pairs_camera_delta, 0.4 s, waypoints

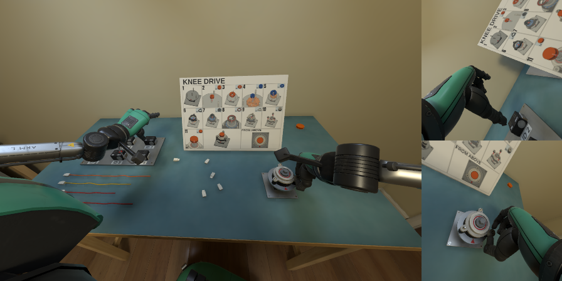R 265 120 429, 5 75 66, 37 -63 68, 9, tips 18 30 106, 18 64 108, 6 43 74, -10 40 66, -21 39 60. L -238 -59 558, -3 4 100, -48 88 -5, 69, tips 15 12 123, 15 -101 125, 7 -43 75, -10 -40 66, -21 -39 60. Base. Head 22 36. Camera 454, -5 -74 -67

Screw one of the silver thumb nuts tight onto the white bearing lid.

R: position x=+1 y=-2 z=+0 rotation rx=-0.3 ry=-13.3 rz=-11.4 grip=-1 thumb thumb_x=+0 thumb_y=-1 thumb_z=+0 index index_x=+1 index_y=-7 index_z=+0 middle middle_x=+0 middle_y=+0 middle_z=+1 ring ring_x=+0 ring_y=+0 ring_z=+0 little little_x=+0 little_y=+0 little_z=+0 | L: position x=+0 y=+0 z=+0 grip=+1 thumb thumb_x=+0 thumb_y=+0 thumb_z=+0 index index_x=+0 index_y=-4 index_z=-1 middle middle_x=+0 middle_y=+0 middle_z=+0 ring ring_x=+0 ring_y=+0 ring_z=-1 little little_x=+0 little_y=+0 little_z=+0 | base forward=+0 left=+0 turn_left=+0.0
